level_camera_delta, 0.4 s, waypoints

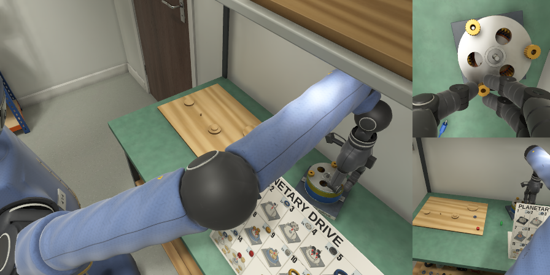R 372 734 531, 1 100 0, 76 0 65, 5, tips 0 -15 176, 15 12 177, -15 12 178. Base. Camera 844, -1 71 71, 100 2 0

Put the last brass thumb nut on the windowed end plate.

R500500503501588500495t500512495i500492497m500491496
